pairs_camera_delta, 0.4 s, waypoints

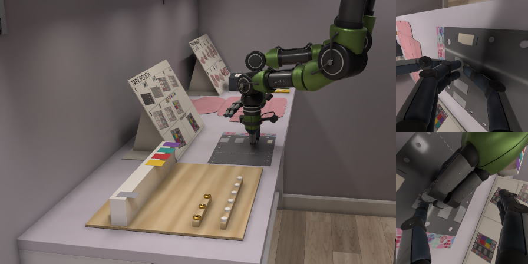R 158 -25 1754, -43 86 -27, -68 -51 -52, 126, tips 0 -74 146, 12 74 147, -12 74 147. L 199 18 1759, 15 51 84, -13 86 -50, 3, tips 0 10 145, 12 -10 147, -12 -10 147. Base. Camera 562, -3 -96 -29

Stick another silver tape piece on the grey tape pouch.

R: position x=+1 y=+4 z=+2 rotation rx=-0.4 ry=-0.3 rz=+0.7 thumb thumb_x=+0 thumb_y=-9 thumb_z=-4 index index_x=+0 index_y=-1 index_z=+0 | L: position x=+0 y=+0 z=+1 grip=+1 thumb thumb_x=+0 thumb_y=+0 thumb_z=+1 index index_x=+0 index_y=+0 index_z=+0 middle middle_x=+0 middle_y=+1 middle_z=+0 | base forward=+0 left=+0 turn_left=+0.0
